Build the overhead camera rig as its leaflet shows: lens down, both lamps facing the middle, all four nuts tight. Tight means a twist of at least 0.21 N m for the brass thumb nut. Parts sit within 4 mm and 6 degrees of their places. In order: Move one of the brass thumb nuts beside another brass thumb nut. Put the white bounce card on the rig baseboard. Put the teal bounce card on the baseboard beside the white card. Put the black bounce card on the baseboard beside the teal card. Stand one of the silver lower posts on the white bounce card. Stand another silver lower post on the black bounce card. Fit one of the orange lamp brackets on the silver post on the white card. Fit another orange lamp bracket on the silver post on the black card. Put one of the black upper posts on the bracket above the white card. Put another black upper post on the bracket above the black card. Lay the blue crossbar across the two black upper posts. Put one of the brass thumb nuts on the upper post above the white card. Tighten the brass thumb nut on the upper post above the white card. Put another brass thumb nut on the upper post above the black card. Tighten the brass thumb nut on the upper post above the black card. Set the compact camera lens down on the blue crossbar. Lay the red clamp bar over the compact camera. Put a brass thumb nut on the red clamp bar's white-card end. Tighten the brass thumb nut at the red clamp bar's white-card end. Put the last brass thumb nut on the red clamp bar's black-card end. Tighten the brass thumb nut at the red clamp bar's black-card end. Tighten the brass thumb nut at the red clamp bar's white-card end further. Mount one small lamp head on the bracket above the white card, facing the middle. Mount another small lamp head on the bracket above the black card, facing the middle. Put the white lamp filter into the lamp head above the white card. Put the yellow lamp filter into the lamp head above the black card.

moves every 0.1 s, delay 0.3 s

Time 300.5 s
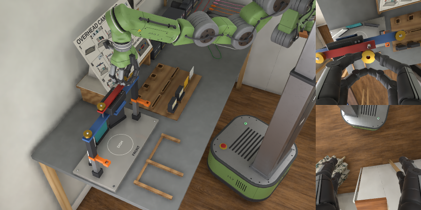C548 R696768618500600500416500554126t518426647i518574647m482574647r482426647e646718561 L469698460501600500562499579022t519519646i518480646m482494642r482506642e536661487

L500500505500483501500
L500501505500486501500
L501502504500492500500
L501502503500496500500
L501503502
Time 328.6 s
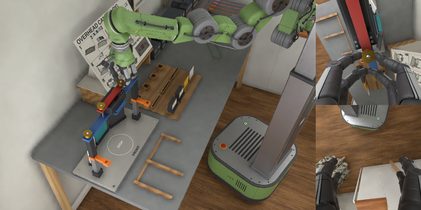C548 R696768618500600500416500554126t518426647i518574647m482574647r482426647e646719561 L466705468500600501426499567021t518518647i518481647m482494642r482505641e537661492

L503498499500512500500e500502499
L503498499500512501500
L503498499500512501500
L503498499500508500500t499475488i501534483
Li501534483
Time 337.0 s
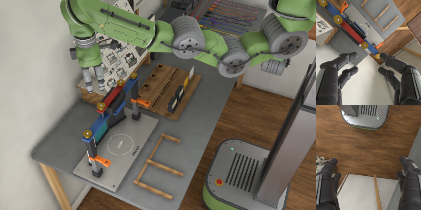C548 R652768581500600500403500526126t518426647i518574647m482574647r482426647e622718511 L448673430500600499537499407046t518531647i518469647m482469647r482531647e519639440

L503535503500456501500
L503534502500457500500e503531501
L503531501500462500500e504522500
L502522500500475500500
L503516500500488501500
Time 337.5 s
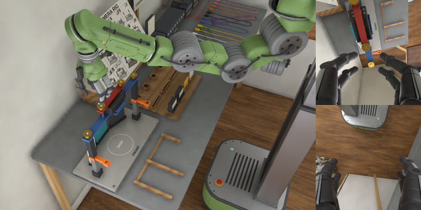C548 R652768580500600500403500526126t518426647i518574647m482574647r482426647e622719511 L448689430500600500586500449046t518531647i518469647m482469647r482531647e520655441

L502507500500496501500
L502502501
hold
hold
L501501501500506500500e499496501
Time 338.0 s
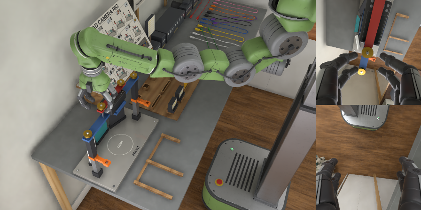C548 R652768580500600500403500526126t518426647i518574647m482574647r482426647e622719511 L448698430500600500598500479046t518531647i518469647m482469647r482531647e521661441

L500503500500511500500
L498506501500515500500e499497501
L498507501500517500500e498499501
L498507502500519500500e498500501
L498506502500519501500t500497500i500504500m500503500r500497500e498501501
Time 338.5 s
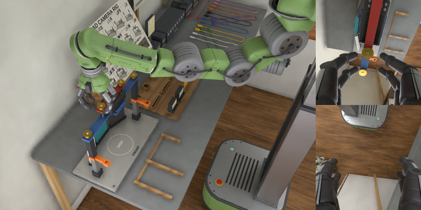C548 R652768580500600500403500526126t518426647i518574647m482574647r482426647e622718511 L448699430500600500596500471046t518531647i518469647m482469647r482531647e521660441

L499505502500516501500t500491500i500509500m500508500r500491500e499501501
L500504502500512500500t500487500i500513500m500512500r500487500e499501501
L501502501500507500500t500487500i500513500m500512500r500487500e498500501
Lt500488500i500513500m500512500r500487500
Lt500495498i500508497m500505498r500494498
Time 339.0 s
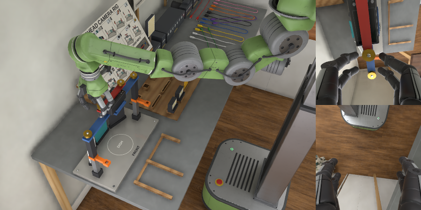C548 R652768580500600500403500526126t518426647i518574647m482574647r482426647e622718511 L446703431500600500582500443039t518528647i518473647m482472647r482528647e520660441

Lt500488493i500521490m500514493r500486492
Lt500480489i500532482m500523487r500477486
L501499501499501501500t500476488i500533482m500522487r500478487
L500498501499507501500t500475489i500533483m500517491r500483491
L500499502500514500500
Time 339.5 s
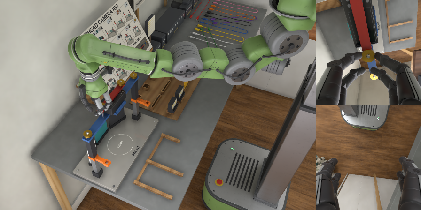C548 R652768580500600500403500526126t518426647i518574647m482574647r482426647e622718511 L446704431501600500578500438023t518519647i518480647m482488644r482511644e520660441

L500499503500522500500
L499498504500528500500
L499498504500531500500
L499498505500531500500
L500498505500531500500
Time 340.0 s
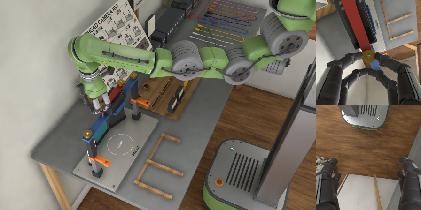C548 R652768580500600500403500526126t518426647i518574647m482574647r482426647e622718511 L445704432500600499566499424022t518519646i518481646m482494641r482504641e520659442

L501498505500531500500
L501499505500531500500
L501499505500531500500e499503502
L502499505500531500500
L503499505500532500500
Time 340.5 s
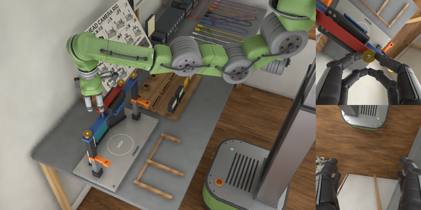C548 R652768580500600500403500526126t518426647i518574647m482574647r482426647e622718511 L444704434500600499515499401022t519519646i518481646m482494641r482504641e520656443

L503499505500532500500e502501502
L504499505500531500500e502503502
L504498505500531500500e502503502
L505498505500531500500e502502502
L505498504500531500500
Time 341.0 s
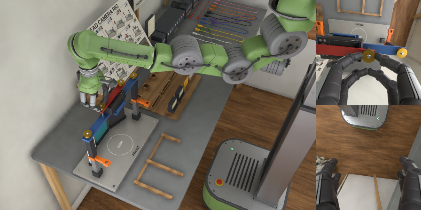C548 R652768580500600500403500526126t518426647i518574647m482574647r482426647e622719511 L445704436500600499459499409022t519519646i518481646m482494641r482504641e520656444

L506498504500531500500e503499501
L506498503500531500500e503501501
L506498503500532500500e503502501
L507498502500532500500e503502501
L507498502500531500500e504502501
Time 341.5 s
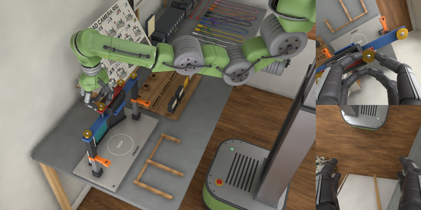C548 R652768580500600500403500526126t518426647i518574647m482574647r482426647e622719511 L447704438500600500414499449022t519519646i518481646m482494641r482504641e522658445

L507498501500531500500e503502500
L507498501500531500500e503502500
L507498500500531500500e503500500
L507497500500531500500e503501500
L507497499500532500500e503500499
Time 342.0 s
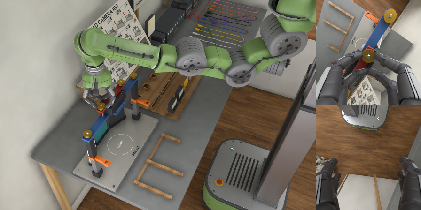C548 R652768580500600500403500526126t518426647i518574647m482574647r482426647e622719511 L449704439499600500400499498022t519519646i518481646m482494641r482504641e524659446

L506498498500532500500e503500499
L506498498500531500500e502500499
L506498497500531500500e501501499
L505498497500531500500e501501499
L504498497499531500500e501500499
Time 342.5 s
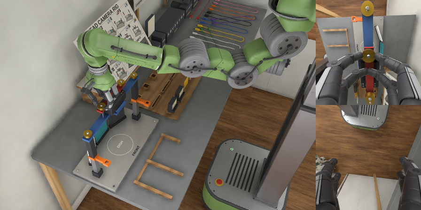C548 R652768580500600500403500526126t518426647i518574647m482574647r482426647e622718511 L451704438500600501418499557022t519519646i518481646m482494641r482504641e527660445

L504497497499531500500e501500499
L504497496500532500500
L503497496500532500500e501499498
L502498496500530501500e500500498
L502498497500525501500e500499498
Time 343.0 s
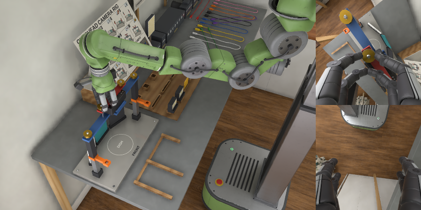C548 R652768580500600500403500526126t518426647i518574647m482574647r482426647e622718511 L453704436500600500461500592022t519519646i518481647m482494641r482504641e528660444

L502498498500519500500
L502498499500511500500
hold
hold
L502497500500505500500
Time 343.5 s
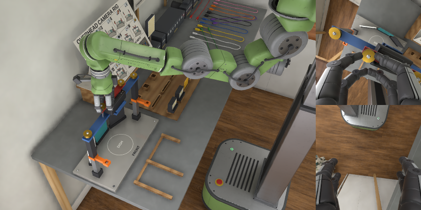C548 R652768580500600500403500526126t518426647i518574647m482574647r482426647e622718511 L453704434501600501502499600022t519519646i518481647m482494641r482504641e528659443

L502497499500509500500
L502498499500511501500
L502498499500511501500
L502498499500511500500i501533483e499501499
L501497499500510500500i501533483
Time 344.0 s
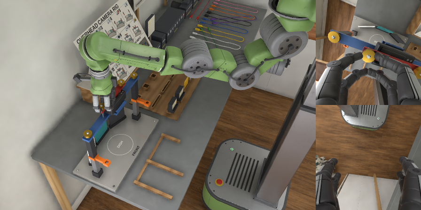C548 R652768580500600500403500526126t518426647i518574647m482574647r482426647e622718511 L453704434501600501512499599022t519519646i518481647m482494641r482504641e528658443

Li501533483
L501498501500502501500i501533483
L502498501i501533483
Li501533483
Li501533483
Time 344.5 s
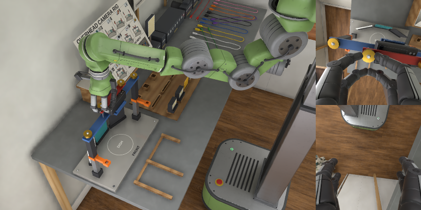C548 R652768580500600500403500526126t518426647i518574647m482574647r482426647e622719511 L453704433501600501528499596022t519519646i518481647m482494641r482504641e528658443

Li501533483
Lt500481493i501526489m500513494r500488494
L502497501t500494498i500509497m500505498r500496498
Lt500501500i500499500m500499500r500501500
L502497500t500501500r500501500
Lt500502500i500499500m500498500r500501500
Lt500502500i500499500m500498500r500502500
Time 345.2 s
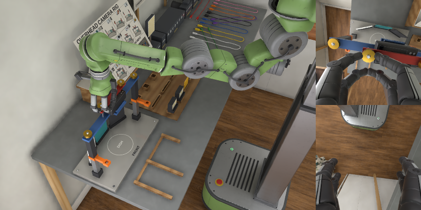C548 R652768580500600500403500526126t518426647i518574647m482574647r482426647e622719511 L453704433500600500528499596023t519519647i518481647m482494642r482505641e528659443

L502499501500499500500t500505499i500495499m500492501r500508501
L502499503500489500500t500509499i500491499m500484503r500518503
L502500505500476500500t500507500m500483504r500518504
L502500507500462500500i500495500m500487503r500514503
L501499508500452500500m500492501r500508502
